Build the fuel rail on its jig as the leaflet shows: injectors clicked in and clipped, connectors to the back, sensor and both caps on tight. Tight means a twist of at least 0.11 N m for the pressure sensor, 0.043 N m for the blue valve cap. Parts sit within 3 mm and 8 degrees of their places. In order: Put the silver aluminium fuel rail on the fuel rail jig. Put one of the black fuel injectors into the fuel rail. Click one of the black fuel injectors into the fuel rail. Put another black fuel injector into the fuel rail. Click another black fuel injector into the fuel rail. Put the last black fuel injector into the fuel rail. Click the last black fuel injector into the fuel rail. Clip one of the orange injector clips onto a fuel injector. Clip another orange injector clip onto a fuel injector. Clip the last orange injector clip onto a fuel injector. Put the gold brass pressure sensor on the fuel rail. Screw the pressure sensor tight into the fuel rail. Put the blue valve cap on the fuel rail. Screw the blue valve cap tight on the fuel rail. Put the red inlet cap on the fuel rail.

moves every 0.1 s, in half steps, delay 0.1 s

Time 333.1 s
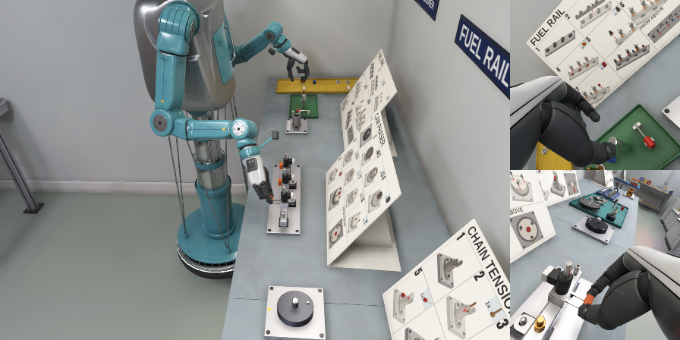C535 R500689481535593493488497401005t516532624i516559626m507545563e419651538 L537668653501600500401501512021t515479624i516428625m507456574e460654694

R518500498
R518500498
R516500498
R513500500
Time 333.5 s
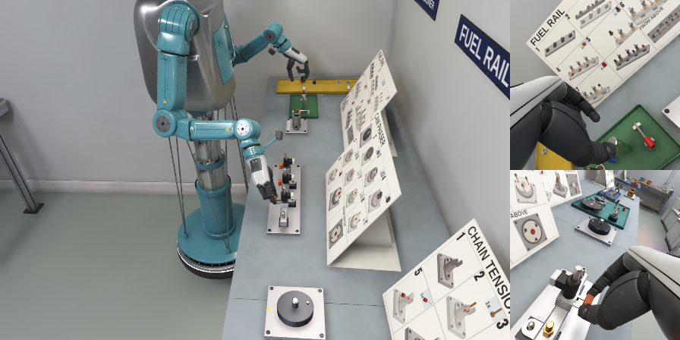C535 R504689480535593493488497401005t516532624i516559626m507545563e422651537 L537668653501600500401501512021t515479624i516428625m507456574e460654694

R509500501
R506500500i502486495
hold
hold
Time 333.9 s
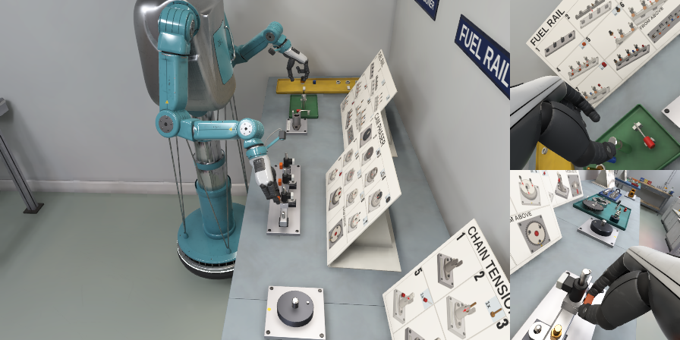C535 R505690480535593493488497401005t516532624i516559626m507545563e423651537 L537668653501600500401501512021t515479624i516428625m507456574e460654694

hold
Rt501506499i501493498
Rt500501500i500500501
Rt500499500i500501500
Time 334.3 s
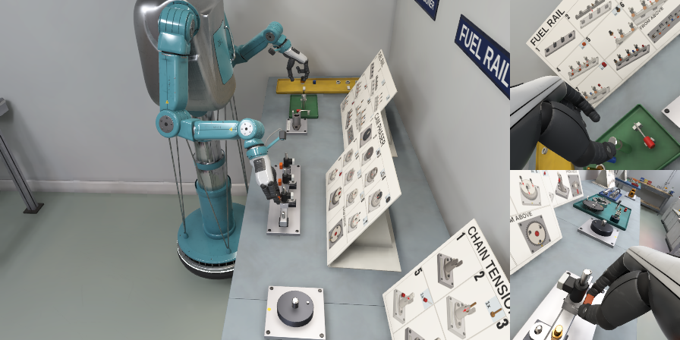C535 R505689480535593493488497401005t516532624i516559626m507545563e423651537 L537668653501600500401501512021t515479624i516428625m507456574e460654694

Rt500499500i500501500
Rt500498500i500501499
Rt500497499i500502499
Rt500492500i500509499m500498503
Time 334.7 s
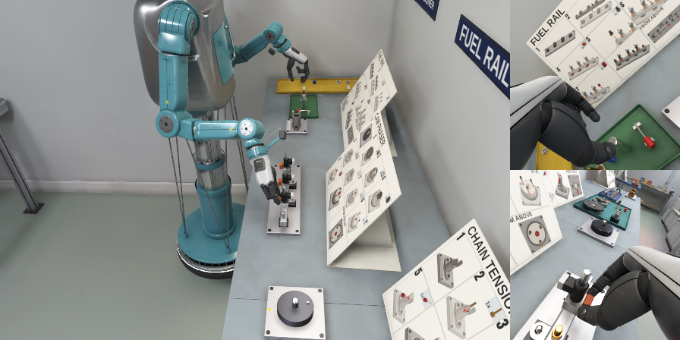C535 R505689480535593493488497401008t515530625i515562626m507545563e423651537 L537668653501600500401501512021t515479624i516428625m507456574e460654694

Rt500493500m500497505
Rt500496500i500506500m500500506
Rm500500506
R492488501t500498500i500503500m499501506 L504504522500494500500t500506500i500494500
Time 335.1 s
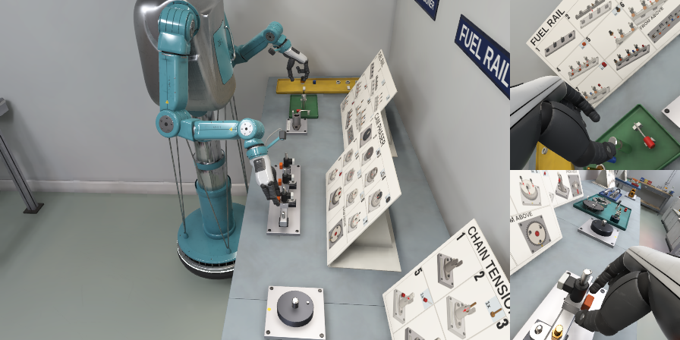C535 R505689480535593493488497401018t515524624i515570625m507543568e423651537 L537668653501600500401501512021t515479624i516428625m507456574e460654694

R480468503 L511514562500482500500
R474444505500496500500 L515520596500470500500
R479424505501492502500m500500502e477486476 L517518608500466500500
R499420509501486504500t500499500e494484464 L518512610500466500500
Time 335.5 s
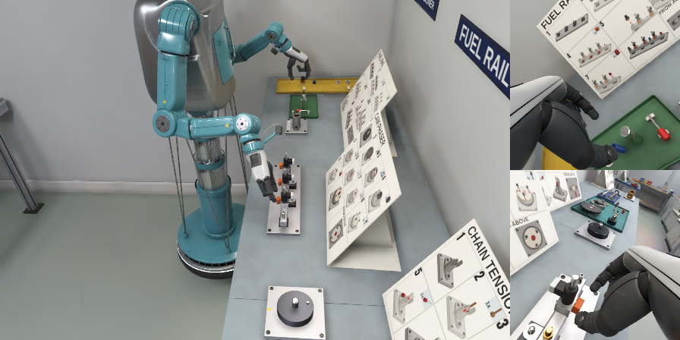C535 R502681481536593493490497401021t515522624i516573625m506543573e419650535 L539671667500600500400500497030t515484624i516422625m507456574e456653699

R527434516502478506500e513486459 L519506612500468500500
R553456524501470508500 L519502612502466499500
R569478533499464509500 L519500614502466499500
R575492539499462509500 L519502612500466500500
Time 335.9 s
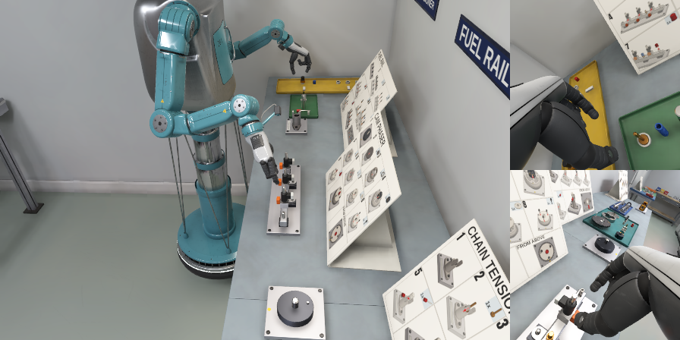C535 R508669485532595499507497400022t515521624i515573625m506543574e424647527 L543672691501600500404500473030t515484624i516422625m507456574e455652705

R572498547499462509500 L521504612500466500500
R559500558499462509500 L519512608503466501500
R541500568499460509500 L519522606503468501500
R526500580499460509500e507494489 L515532596502470499500
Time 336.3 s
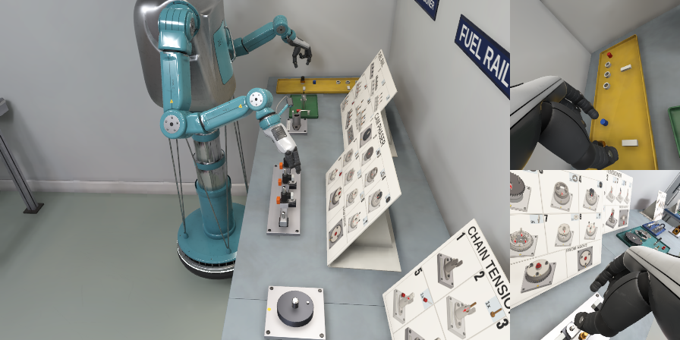C535 R521669496524597506535497406022t515521624i515573625m506543574e432646524 L547674714500600500413500451030t515485624i516422625m507456574e458650709

R516498586498460507500 L512538581500474500500
R513498589496460508500 L509538556500482500500
R511500592496460508500 L506530530502490499500
R511500592496462508500 L502518512
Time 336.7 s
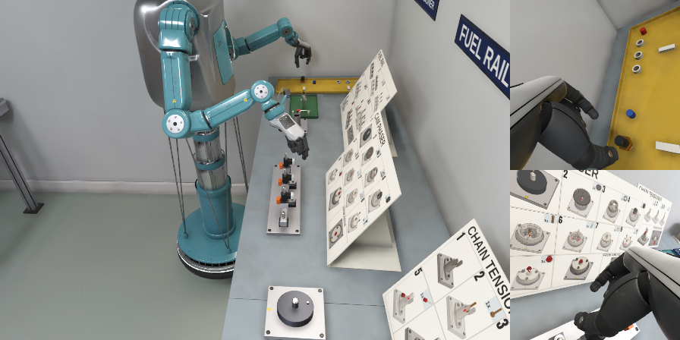C535 R525669514516598509560498420022t515521624i515573625m506543574e433646523 L549681729499600499422499438030t515485624i516422625m507456574e459650710

R511502590496462508500 L499508504
R511500590494460506500
R511500592494460506500
R509500592494462506500
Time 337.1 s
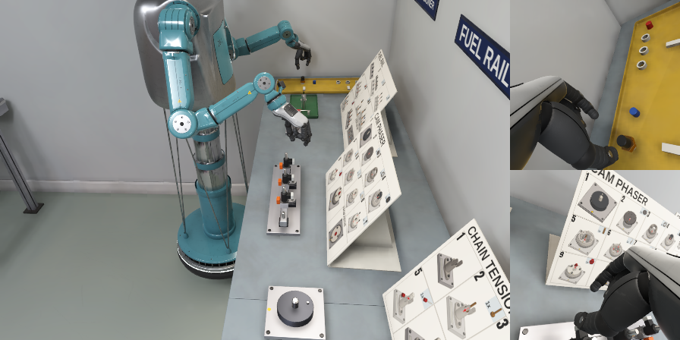C535 R526669533508599508580498440022t515521624i515573625m506543574e437646525 L549683730500600500423500437030t515485624i516422625m507456574e459650710

R509500592494462506500e532502508
R509498590493460505500
R505498592493460505500
R502498589495462504500
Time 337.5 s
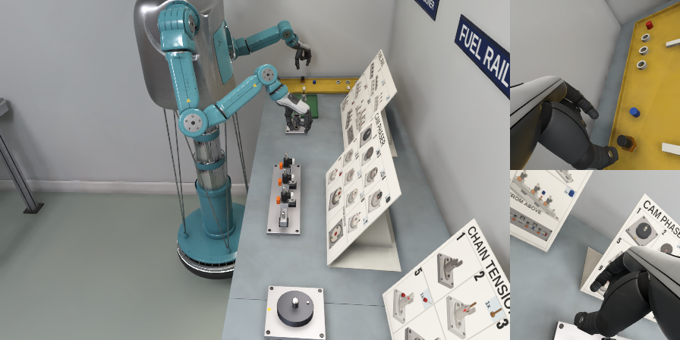C535 R528669552502600504594499465022t515521624i515573625m506543574e444647527 L549683730500600500422500437030t515485624i516422625m507456574e459650710

R497498582494466502500
R497496563496474501500
R497496539498484501500
R498498518498492501500
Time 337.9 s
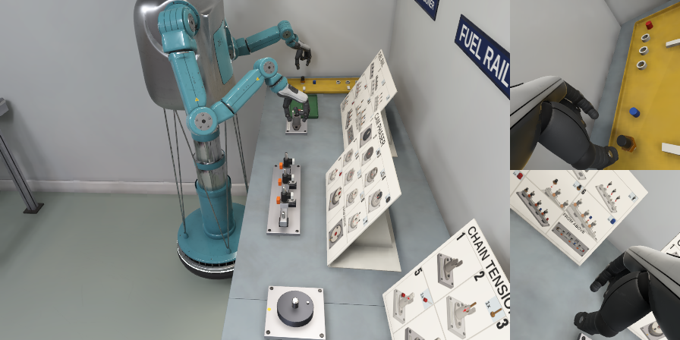C535 R527668566500600500599500485022t515521624i515573625m506543574e448648531 L549683730500600500422500437030t515485624i516422625m507456574e459650710

R498498507500496500500
L500500500500498500500
hold
hold
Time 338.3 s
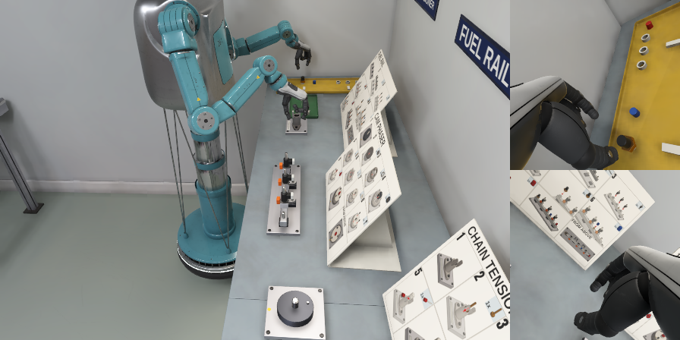C535 R527668569500600500599500489022t515521624i515573625m506543574e449648531 L549683730500600500423500436030t515485624i516422625m507456574e459650709

L500516500t500497500i500502500
L500532500t500494500i500504500
L500546500
L500550500t500495500i500504500
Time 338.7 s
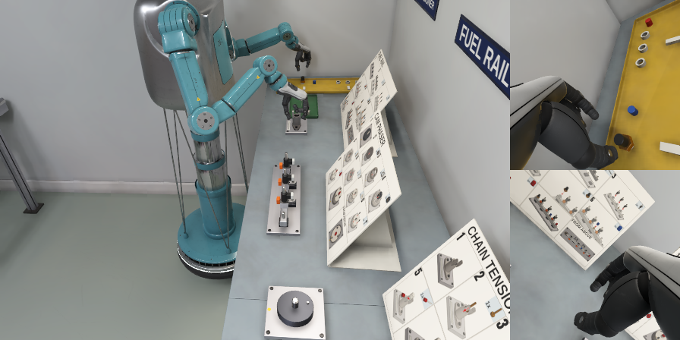C535 R527668569500600500599500489022t515521624i515573625m506543574e449648531 L549687730500600500423500436026t515481624i516425625m507456574e458650708

L500550500t500496500i500503500
L500544500i500503500
L500532500t500496500i500503500
L500520500499500498500t500496500
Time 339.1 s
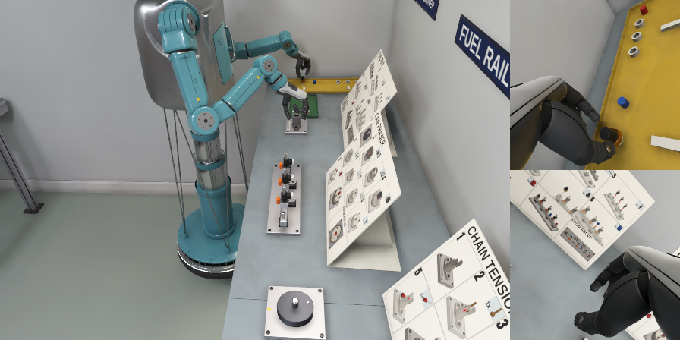C535 R527668569500600500599500489022t515521624i515573625m506543574e449648531 L549697730500600500423500436019t515477624i516428625m507456574e458651707

Lt500496500i500503500
L500502500t500496500i500503500
Lt499496500
Lt499496500i499503500
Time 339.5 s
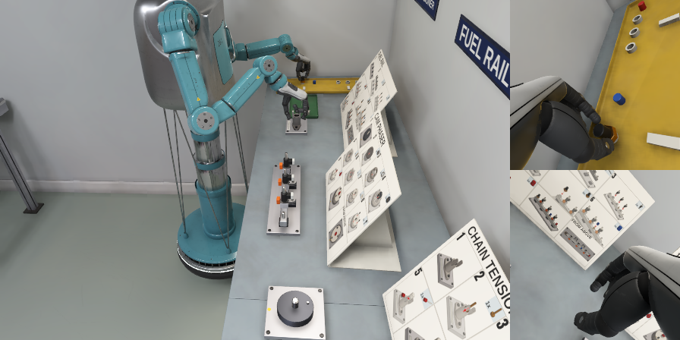C535 R527668569500600500599500489022t515521624i515573625m506543574e449648531 L549698730500600500423500436013t516472624i516432625m507456574e457651706

Lt500496500
Lt500496500i499503500
Lt500496500i500503500
Lt500496500i500504500
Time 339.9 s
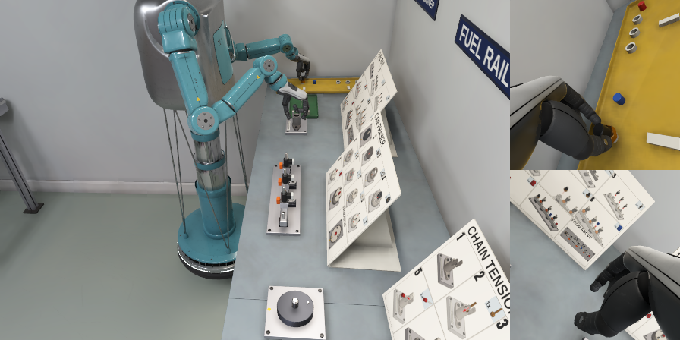C535 R527668569500600500599500489022t515521624i515573625m506543574e449648531 L549698730500600500423500436007t515468624i515434625m507456574e457651706

Lt500496500i500504500
L500496500t500499500i501500500
L500478500t501494498i501505499
L500454500t501488496i502511497m500500497
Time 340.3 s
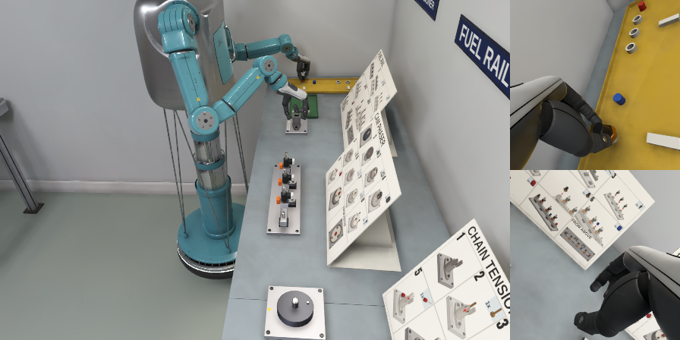C535 R527668569500600500599500489022t515521624i515573625m506543574e449648531 L549698730500600500423500436005t515466625i515436625m507456574e457651707

L500426500t502485494i502515495e505492521
L500406500t501486495m500500497
L500398500t501485495i502515495m500500497
L501400502m500500497
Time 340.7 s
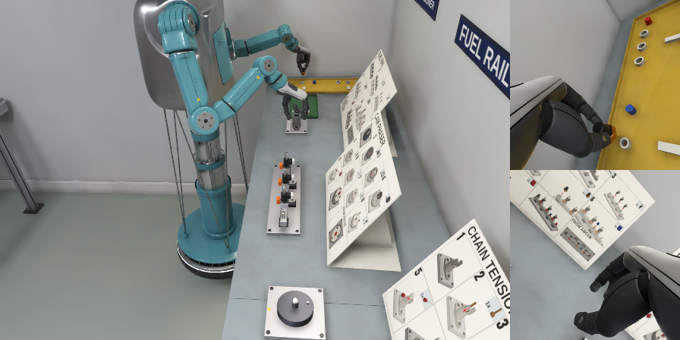C535 R527668569500600500599500489022t515521624i515573625m506543574e449648531 L549681730501600500423501436003t515465624i516437625m507456571e459649711

L501422502m500500497
L500448500t502485495m500500497
L502474499
Lm500500497
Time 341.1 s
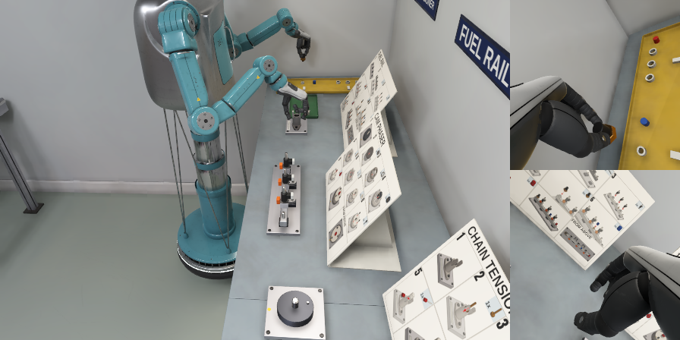C535 R527668569500600500599500489022t515521624i515573625m506543574e449648531 L549667730501600500423500436003t515465624i516437625m507456567e463648713

L500500500
Lm500500497
hold
B500499500
B499494500
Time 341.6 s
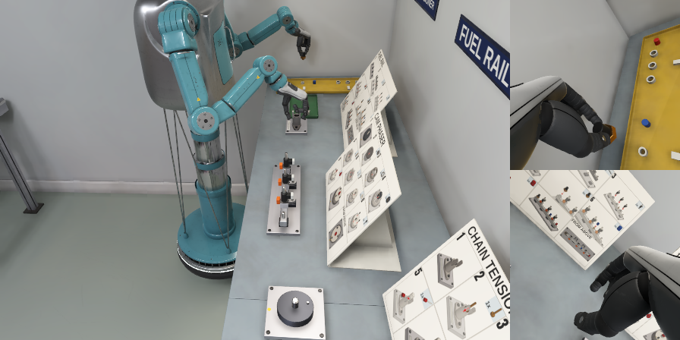C535 R527668569500600500599500489022t515521624i515573625m506543574e449648531 L549667730500600500423500436003t515465624i515437625m507456563e463647713

B499487500
B498480501
R501502496 B497474501
B496467501
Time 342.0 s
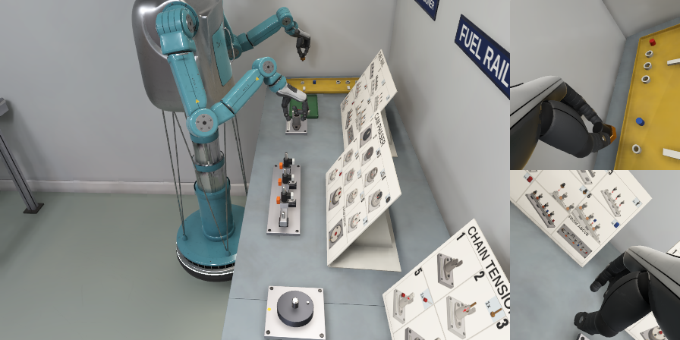C535 R526668564500600500599500489022t515521624i515573625m506543574e448648526 L548667725500600500423500436003t515465624i515437625m507456563e462647708

B496461500
B496456501
B495451501
B494446501
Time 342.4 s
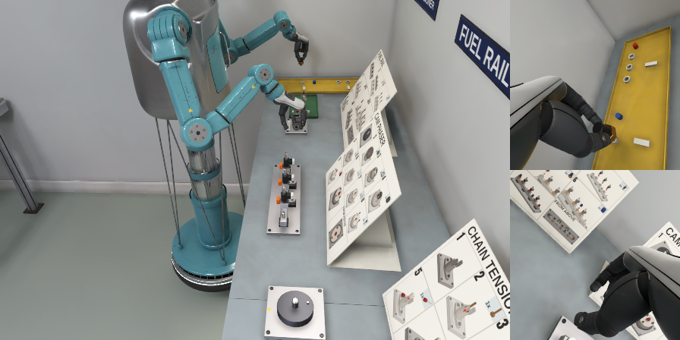C535 R522668545500600500599500489022t515521624i515573625m506543574e443648504 L544667707500600500423500436003t515465624i515437625m507456563e457647686

B494442501
B494439501
B493436501
B493433501
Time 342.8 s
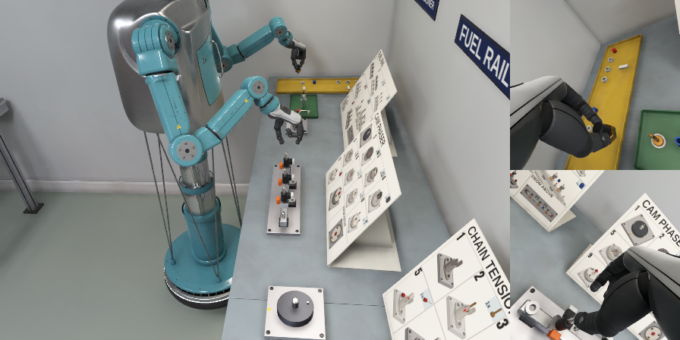C535 R518668524500600500599500490022t515521624i515573625m506543574e439648485 L539667685500600500423500436003t515465624i515437625m507456563e452647667

B493431502
B493429502
B492428501
B492429501
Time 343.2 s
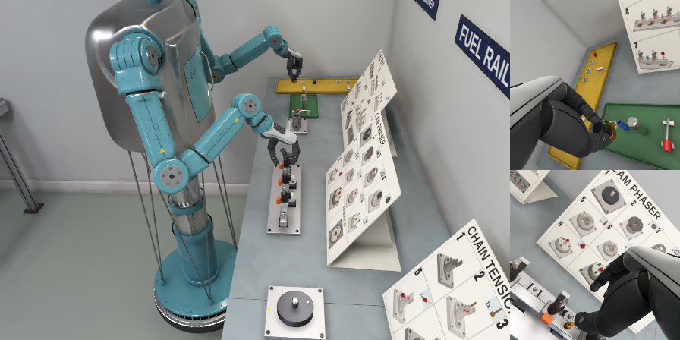C535 R511668490500600500600500490022t515521624i515573625m506543574e432648448 L531667652500600500424500435003t515465624i515437625m507456563e444647630

Lt503485495m500499499 B493430501
B493431502
B493432502
B493435501
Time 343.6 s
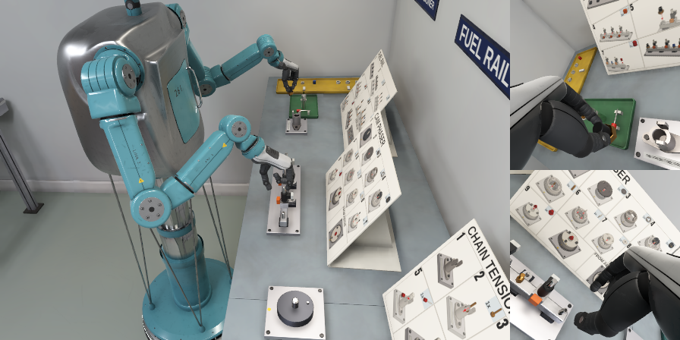C535 R505668460500600500600500491022t515521624i515573625m506543574e426648418 L524667622500600500424500435003t515465624i515437625m507455562e437647600

B494438501
B494442501
B494446501
B495451501
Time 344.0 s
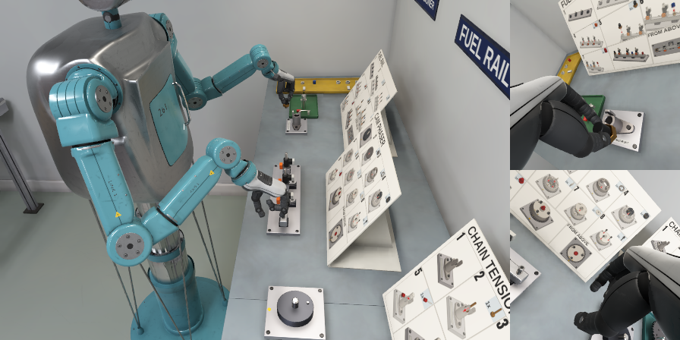C535 R499668434500600500600500491022t515521624i515573625m506543574e421648392 L518667595500600500424500435003t515465624i515437625m507455562e432647574

B496456501
B496462501
B496467501
B497473500
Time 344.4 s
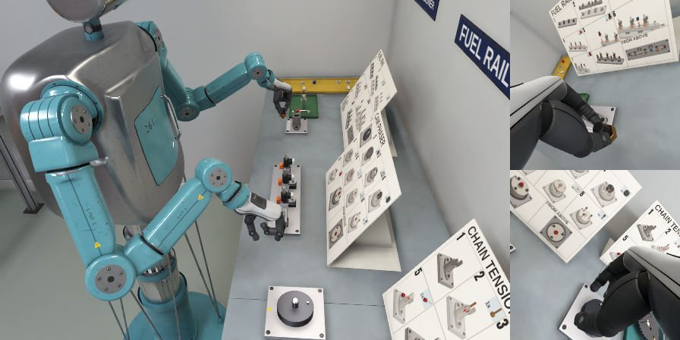C535 R496668416500600500600500491022t515521624i515573625m506543574e418648375 L515667577500600500425500434003t515465624i515437625m507455562e428647557

B498480500
B499487500
B499494500
hold
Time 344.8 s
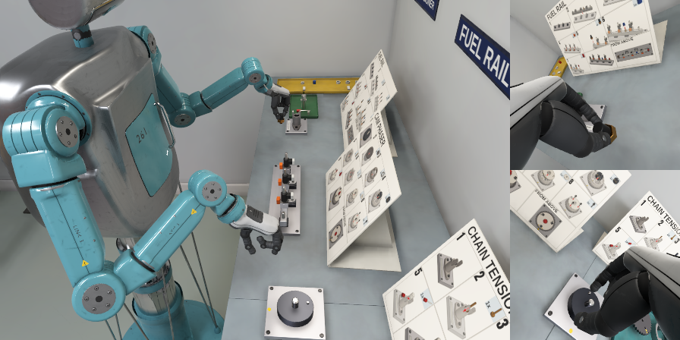C535 R494668408500600500600500491022t515521624i515573625m506543574e417648369 L513667569500600500425500434003t515465624i515437625m507455562e427647551

hold
hold
hold
hold
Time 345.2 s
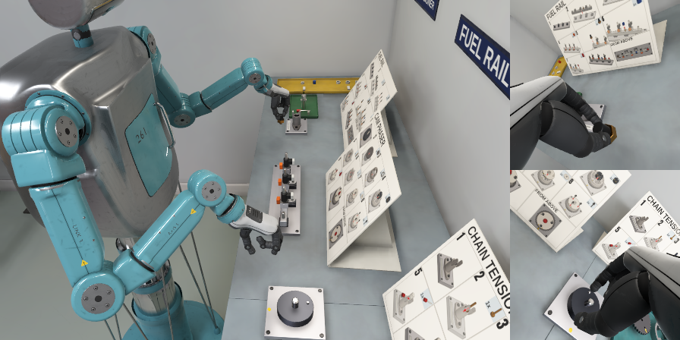C535 R494668408500600500600500491022t515521624i515573625m506543574e417648369 L513667570500600500425500434003t515465624i515437625m507455562e427647551

hold
L500500494
L505500460
L509500425500502500500
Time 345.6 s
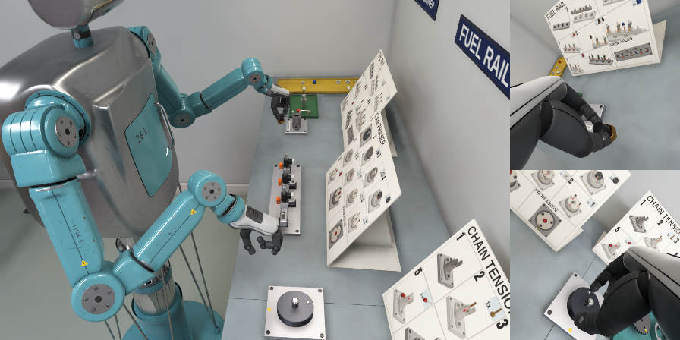C535 R494668408500600500600500491022t515521624i515573625m506543574e417648369 L513667569500600500425500434003t515465624i515437625m507455562e427648549

L511504405
L511512405500502500500
L509530412
L509544423500502500500
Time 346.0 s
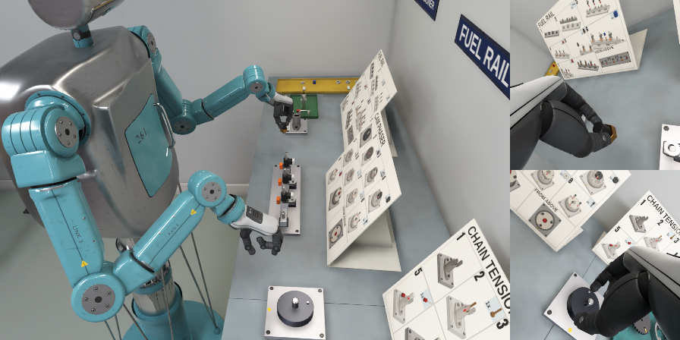C535 R494668408500600500600500491022t515521624i515573625m506543574e417648369 L515669550500600500424500435003t515465624i515437625m507455562e430651540

L507554442
L504558463498502501500
L502550480
L499536492
